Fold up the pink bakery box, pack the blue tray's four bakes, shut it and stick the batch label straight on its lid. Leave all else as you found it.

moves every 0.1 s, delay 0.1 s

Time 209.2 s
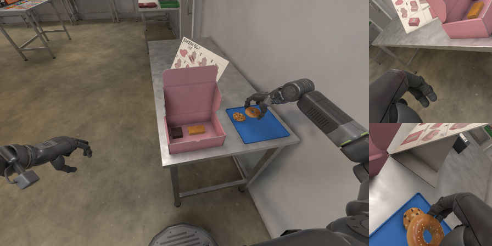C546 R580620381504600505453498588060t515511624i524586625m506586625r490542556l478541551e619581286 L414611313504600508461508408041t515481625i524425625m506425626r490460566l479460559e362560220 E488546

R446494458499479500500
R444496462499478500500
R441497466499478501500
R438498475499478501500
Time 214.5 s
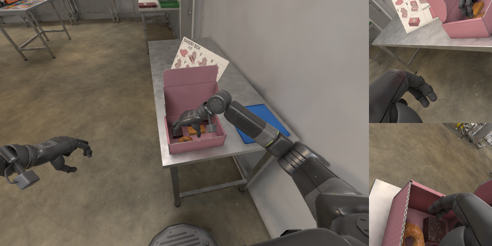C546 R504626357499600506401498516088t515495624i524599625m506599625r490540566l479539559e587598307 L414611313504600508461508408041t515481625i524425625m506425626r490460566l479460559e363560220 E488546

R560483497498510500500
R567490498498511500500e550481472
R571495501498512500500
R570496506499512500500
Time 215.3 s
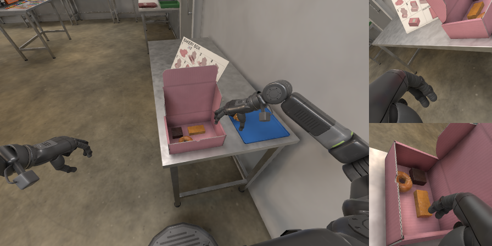C546 R550616360500600503410498543088t515495624i524599625m506599625r490540566l479539559e617583289 L414611313504600508461509408041t515481625i524425625m506425626r490460566l479460559e363560220 E488546

R540513554499512500500
R534515559499512499500
R530517560499512499500
R528518559499511499500
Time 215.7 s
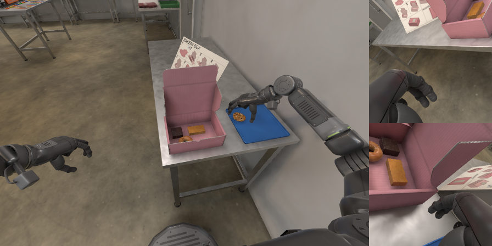C546 R567621380499600501418499557088t515495624i524599625m506599625r490540566l479539559e612584295 L414611313503600508461508408041t515481625i524425625m506425626r490460566l479460559e362560220 E488546

R523523549500509499500
R516526536501507499500
R508519519501504499500
hold
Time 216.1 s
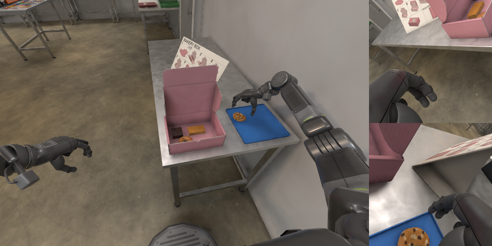C546 R578631399499600499426500568088t515495624i524599625m506599625r490540566l479539559e597584309 L414611313503600508461508408041t515481625i524425625m506425626r490460566l479460559e363560220 E488546

hold
hold
R500499500
hold
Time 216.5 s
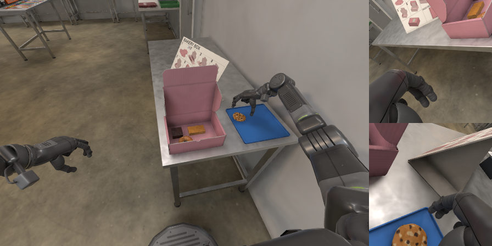C546 R578632401500600500427500568088t515495624i524599625m506599625r490540566l479539559e596584310 L414611313504600508461508408041t515481625i524425625m506425626r490460566l479460559e363560220 E488546

hold
Rm500499500
Rt500498500i498502500m499486498
Rt500495500i495504500m498459483
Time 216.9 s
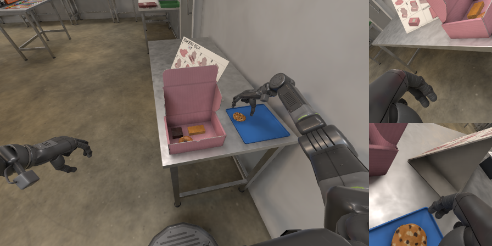C546 R578632401500600500427500568087t515495624i524600625m506595625r490540566l479539559e596584310 L414611313504600508461508408041t515481625i524425625m506425626r490460566l479460559e363560220 E488546

Rt500494499i493506499m499452464
Rt500495499i493504499m501463454
Ri496502499
hold
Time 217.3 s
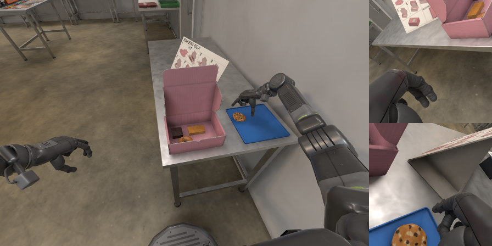C546 R578632401500600500427500568072t515489623i516605624m506546584r490540566l479539559e596584310 L414611313504600508461508408041t515481625i524425625m506425626r490460566l479460559e363560220 E488546

Rm500499495
R500499499
R500506500t500504501i500495501
R499518501
R499527501t500505501i500496501
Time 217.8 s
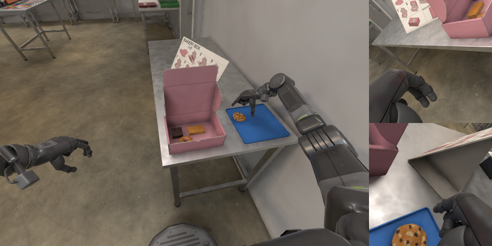C546 R578634401500600500427500568068t515490624i515603625m506544575r490540566l479539559e595584310 L414611313504600508461508408041t515481625i524425625m506425626r490460566l479460559e363560220 E488546

R499527500t500505501i500495501
R500521500t500509502i500490502m500500498r500500499l500500499
R499516499t500501500i500499500m500500499r500500501l500500501
R500509499
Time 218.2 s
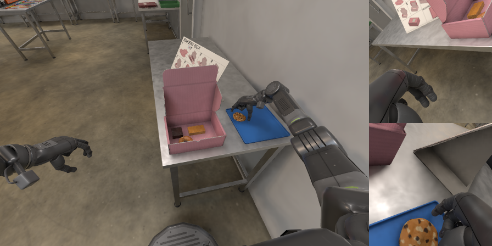C546 R577644401500600500427500568056t515498625i515594626m506544574r490540565l478539559e591587311 L414611313504600508461508408041t515481625i524425625m506425626r490460566l479460559e363560220 E488546

R500505499m500500501r500500501
hold
hold
Rt500498499
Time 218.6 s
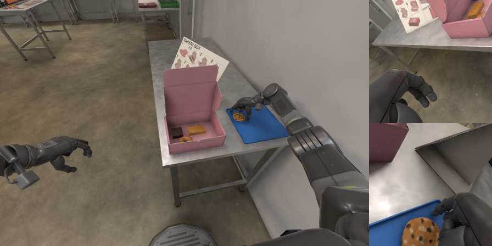C546 R577645402500600500427500568060t515496624i515598625m506544574r490540567l478539560e591587312 L414611313504600508461508408041t515481625i524425625m506425626r490460566l479460559e363560220 E488546

Ri499500500
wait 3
Rt500504500i500497500
Rt500507500i500495500
Rt500508501i500494500
R501504499t500508501i500493501
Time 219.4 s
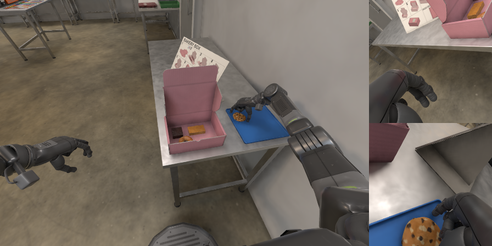C546 R577645402500600500427500568060t515496624i515598625m506544574r490540567l478539560e591587312 L414611313504600508461508408041t515481625i524425625m506425626r490460566l479460559e363560220 E488546

Rt500508501i500493501
Ri500493501
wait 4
Rt500501500i500495500
hold
hold
Ri501494500
hold
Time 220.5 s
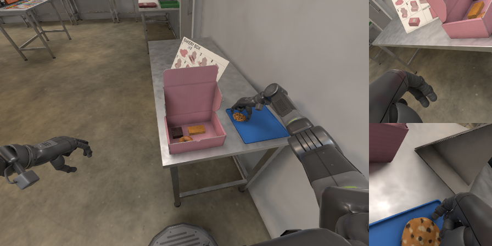C546 R577645402500600501427499568052t515499624i515588625m506544574r490540567l478539560e591587312 L414611313504600508461509408041t515481625i524425625m506425626r490460566l479460559e363560220 E488546

Ri501494500
Ri500493500
hold
Ri500493501
Ri501493501
hold
Ri501495500
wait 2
Ri500495500
Ri500494500
hold
Ri501494500
Rt501503500i501498500
Rt500508501i501494500m500500499r500500499l501500499
Rt500513501i501489500m500500497r500500497l501500497
Rt500514501i501486500
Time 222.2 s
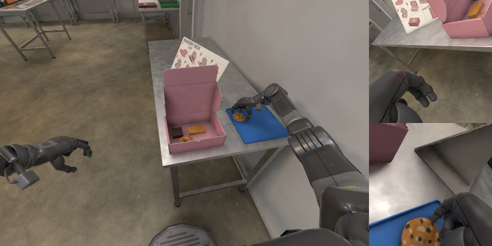C546 R577644402499600501427499568050t515500624i514585625m506544574r490540566l478539560e591587312 L414611313504600508461508408041t515481625i524425625m506425626r490460566l479460559e363560220 E488546

Rm500500497r500500497l501500497
Rt501513500m500500497r500500497l501500497
Rm501500497r500500497
hold
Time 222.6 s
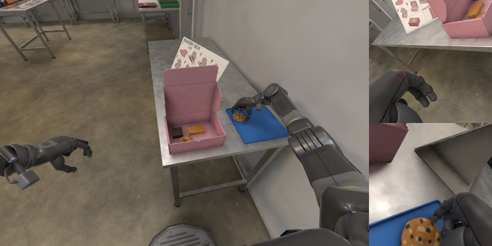C546 R577644402499600501427499568047t515502624i514584625m506544570r490540562l479539556e591587312 L414611313504600508461509408041t515481625i524425625m506425626r490460566l479460559e363560220 E488546

Rm500500497r500500497l500500498
hold
R501503498t501506501i501494500m500500499r500500499l500500499
R501500498t500500501i500499500m500500502r500500502l500500501
R501498498t500499500i500501500r500500502
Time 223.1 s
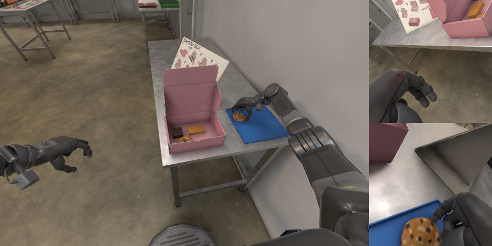C546 R577644402499600501427499568047t515502624i514584625m506544567r490540559l479539553e591587312 L414611313504600508461509408041t515481625i524425625m506425626r490460566l479460559e363560220 E488546

R501497499t500498500i500502500
Rt500498499i500502500
Rt500497500i500503500
Rt500493500i500511500m500500502r500500502l501500502
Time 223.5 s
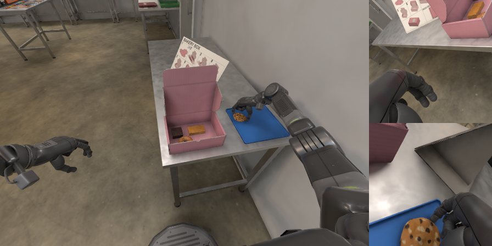C546 R578644401500600500427500568051t515499624i514586625m506544569r490540561l479539555e592587311 L414611313504600508461508408041t515481625i524425625m506425626r490460566l479460559e363560220 E488546

Ri500512500m500500504r500501503l500500502
R500501499t501498500i501509500m500500504r500501504
R500505499m500500503r500500502l500500502
R500507499t500502500m500500502r500500502
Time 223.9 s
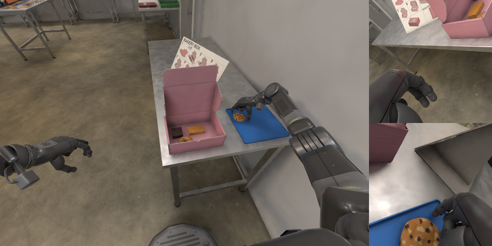C546 R578644401500600500427500568062t515494624i515599625m506544573r490540564l479539557e591587311 L414611313504600508461508408041t515481625i524425625m506425626r490460566l479460559e363560220 E488546

Rl500500502
Ri500499500l500500502
hold
Rt500502501
Rt500503501
